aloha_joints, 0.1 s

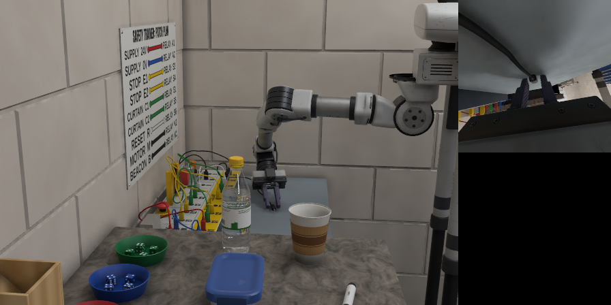R joints -5 96 128 87 -106 -105 -6, 640 -108 17, -28 74 -62, -94 -35 0, 25. Torso joints 690. Base. Camera 363 1634 641, 23 -94 -25, -97 -24 0
[-0.089, 1.674, 2.226, 1.520, -1.844, -1.827, -0.108, 0.22, 0.690, 0.000, 0.000, 0.000]

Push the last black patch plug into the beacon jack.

[-0.089, 1.674, 2.226, 1.520, -1.844, -1.827, -0.108, 0.00, 0.690, 0.000, 0.000, 0.000]
